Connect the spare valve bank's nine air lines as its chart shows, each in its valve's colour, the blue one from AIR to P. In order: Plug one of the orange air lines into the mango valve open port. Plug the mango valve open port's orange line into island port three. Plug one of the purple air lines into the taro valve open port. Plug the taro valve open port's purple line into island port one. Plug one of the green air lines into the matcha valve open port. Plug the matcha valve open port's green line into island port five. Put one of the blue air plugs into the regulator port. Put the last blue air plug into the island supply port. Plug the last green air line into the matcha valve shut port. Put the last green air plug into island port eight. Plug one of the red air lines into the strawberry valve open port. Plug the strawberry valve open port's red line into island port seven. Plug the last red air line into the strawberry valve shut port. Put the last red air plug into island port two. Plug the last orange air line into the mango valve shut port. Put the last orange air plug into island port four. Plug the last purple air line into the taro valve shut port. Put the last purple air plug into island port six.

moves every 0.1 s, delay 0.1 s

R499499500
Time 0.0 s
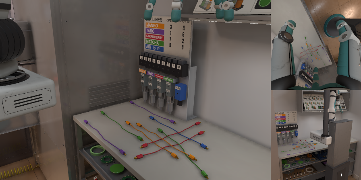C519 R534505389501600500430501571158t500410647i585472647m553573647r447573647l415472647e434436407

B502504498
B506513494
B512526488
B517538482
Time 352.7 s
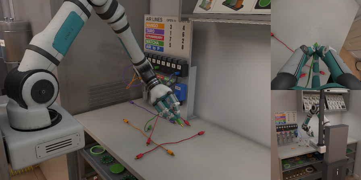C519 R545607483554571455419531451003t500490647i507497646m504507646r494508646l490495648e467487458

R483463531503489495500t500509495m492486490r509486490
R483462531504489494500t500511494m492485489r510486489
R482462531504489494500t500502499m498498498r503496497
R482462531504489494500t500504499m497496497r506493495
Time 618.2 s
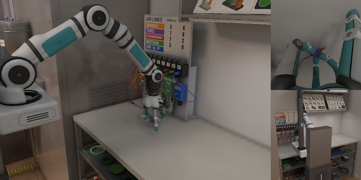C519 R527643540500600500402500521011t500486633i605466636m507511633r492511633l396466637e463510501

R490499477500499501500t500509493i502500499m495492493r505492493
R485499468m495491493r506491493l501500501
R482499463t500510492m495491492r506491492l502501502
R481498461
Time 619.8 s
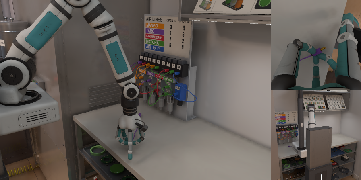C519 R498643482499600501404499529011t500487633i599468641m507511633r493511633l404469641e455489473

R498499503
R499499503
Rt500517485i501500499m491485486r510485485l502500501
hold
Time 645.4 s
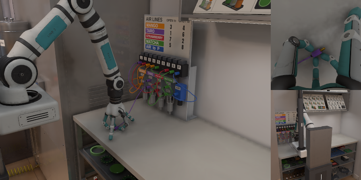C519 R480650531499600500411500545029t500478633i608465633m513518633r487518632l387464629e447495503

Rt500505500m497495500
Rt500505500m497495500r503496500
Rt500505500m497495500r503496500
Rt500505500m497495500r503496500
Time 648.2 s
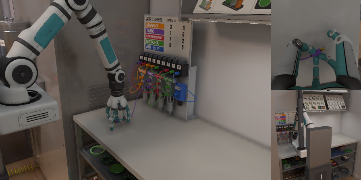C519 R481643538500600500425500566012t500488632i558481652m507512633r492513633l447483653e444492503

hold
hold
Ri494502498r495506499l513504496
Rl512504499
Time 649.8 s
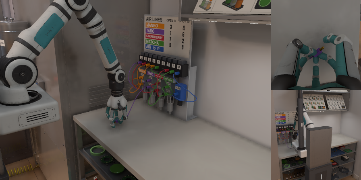C519 R481643538500600500425500566014t500490630i543486646m509511633r488516643l487496647e444492503

Rr505493500l512504492
hold
hold
hold
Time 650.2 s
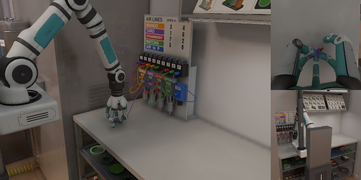C519 R481643538500600500425500566011t500490630i543486646m509511633r491513645l488496647e444492503

Rt500489512m504506499r498500503l500501500
Rt500488512m508512507
Rt500487512m508514508r497500503l501501500
Rt500488509m506509506r499500500
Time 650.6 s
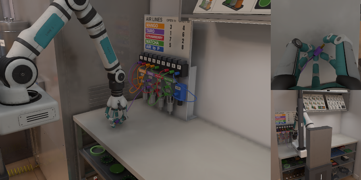C519 R481643538500600500425500566024t500480641i543486646m514518636r490513648l488497647e444492503

Rt500493506m503503504r501500499
Rt500498502m500499502r501500498l500499500
Rt500502499m499498501r501500499
hold
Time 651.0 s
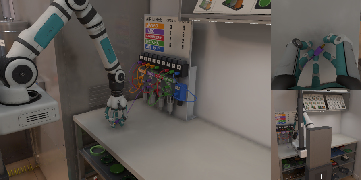C519 R481643538500600500425500566034t500472648i543486646m518524642r490513647l489496647e444492503

hold
hold
hold
R500498499496500502500
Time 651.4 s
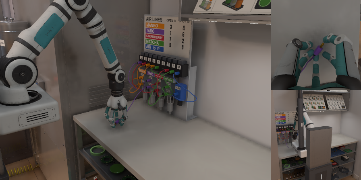C519 R481643538500600500425500566032t500473647i543486646m517523641r491513647l489496647e444492503

R500498499492500504500
R500498500488500505500
R500497500485500506500
R501496500484500507500
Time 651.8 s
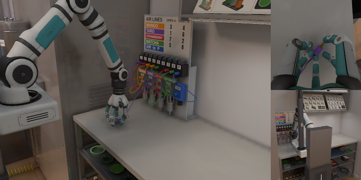C519 R481642538494599486425505566032t500473647i543486646m517523641r491513647l489496647e444494506

R500497500484500507500
R500497500485500506500
R500497500487500506500
R500498499490500505500
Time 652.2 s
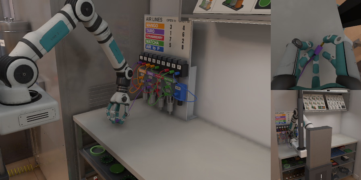C519 R481641538485592464424512564032t500473647i543486646m517523641r490513647l488496647e447502513

R500499499492500503500
hold
R500499499
hold
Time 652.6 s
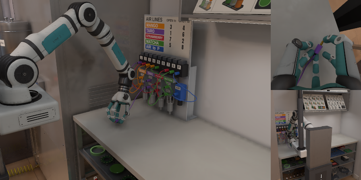C519 R481640538481587455423515563032t500473647i543486646m517523641r490513647l488496647e448508516

hold
hold
hold
Rt500512500i492502502m495494501
hold
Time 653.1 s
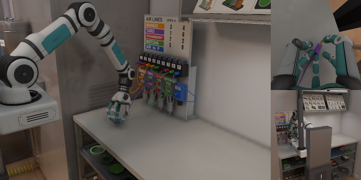C519 R481640538481587455423515563032t500473647i543486646m517523641r490513647l488496647e448508516

Ri492502502m495494501
Ri492503502m495493501
Ri492503501m495493500
Rt500501500i492503501m495493500
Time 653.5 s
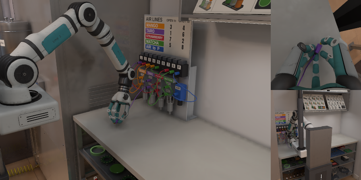C519 R481640538481587455423515563018t500485647i534489649m511516643r490513647l488496647e448508516

Ri492503501m495493500l500501500
Ri492503501m495493500l501501499
Rt500502499i492503500m496493499l502503498
Rt500503499i490503499m496492499l504504497
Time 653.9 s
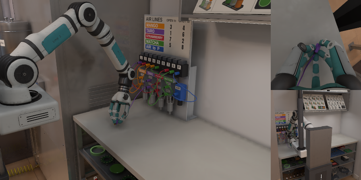C519 R481640538481587455423515563014t500485647i527491651m507511646r490513647l487495648e448508516

Rt500504498i487504496l505504496
Ri485505494m497492499l506504496
Rt500503498i486505494m496492498l507504496
Rt500506500i496501498m496495496r505493499l509502497
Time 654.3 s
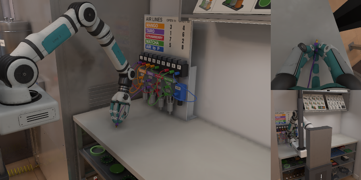C519 R481640538481587455423515563012t500487646i512496648m508509649r490513647l488497646e448508516

Rt500507501i492503496m495495495r505492498l509500499
Rt500504501i493503496r506491497l509499499
Rt500503499r507489495l511500496
Rr508488493l508501496
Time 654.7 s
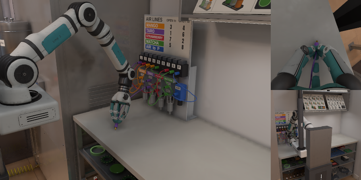C519 R481640538481587455423515563006t500490648i510497647m506509648r493510648l490498648e448508516

Rl506501496
Ri492503496l505502496
Ri487505492m496496497l506503495
Rt500504498i484507489l508506494
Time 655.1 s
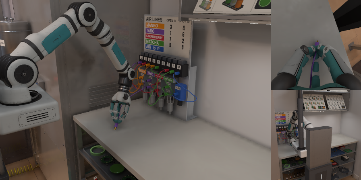C519 R481640538481587455423515563003t500490648i510496647m505508647r494507647l491496647e448508516

Rt500506496l507505495
Rt500507495i484506489m496495496l510507492
Rt500508494i484505489l513509490
hold
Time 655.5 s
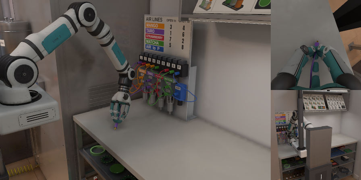C519 R481640538481587455423515563003t500491647i509498647m505508647r494507647l491496647e448508516

hold
Rt500500502i491501496l508503496
Ri487501493l512504493
R500500498t500500502i484501491l514506492
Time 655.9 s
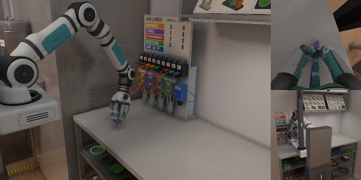C519 R481640538481587455423515563003t500492646i509498647m505508647r494508647l492497646e448508516

Ri482501489l510505494
Rt500503498i482501489l513507491
Rt500504496i482501489l515508489
hold
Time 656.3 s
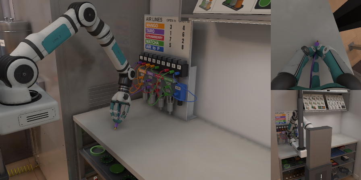C519 R481640538481587455423515563004t500491648i509497647m506508647r493508648l492496647e448508516

R500499498500498500500t500501499i494502497l505503497
R500495499500494499500i491503494l509504494
R501490501499490498500i488504491l508504495
R502484502498485497500i485505490m495496496l508505494
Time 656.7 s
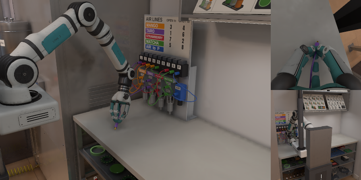C519 R481639537483587454421516559003t500490647i508497647m505507646r494507647l492496647e448507517

R503480502498482496500i484505489l512507492
R503480501498482496500m495495496l508504495
R503480502497482496500
R503480502496481496500i497501499l505502497
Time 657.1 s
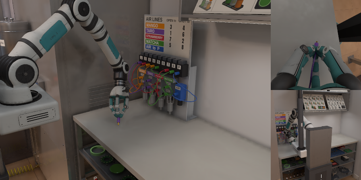C519 R483632539499586450410522538005t500488648i507498645m504508646r493507648l491496647e442502517

R503480502496481496500
R503480501496482496500
R503481501496482496500t500504498
R502483501495482497500
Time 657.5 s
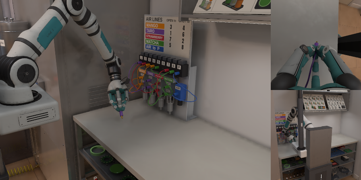C519 R485623540519583447405528510005t500488648i508497647m504509646r493507647l491496647e435496516

R502484501494482497500
R503484501494482497500
R502485500494482497500l505503497
R502486500493483497500
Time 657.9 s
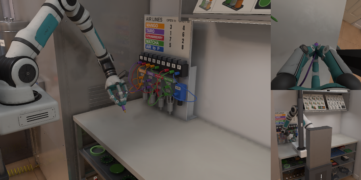C519 R487616541537577448407532481005t500488649i509497647m504508646r494507647l491495647e429492514

R502486500493483497500
R502487500493483497500
R502487500492483497500
R502488500492483497500
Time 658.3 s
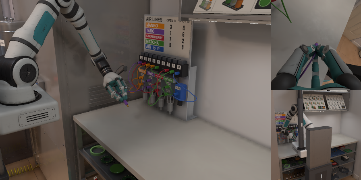C519 R488610542554570453417533454005t500487649i509496647m505508646r493506647l491496647e425488513

R502488500492483497500
R502488499491483497500
R501488499491483498500
R501488499491484498500
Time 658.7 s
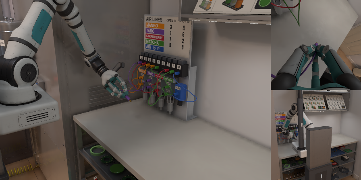C519 R490605542568562460434528431005t500487649i509496647m505508646r493506647l491496647e421486511

R502489499491484497500
R502489499491484497500
R502489499491484497500
R502489500490484497500
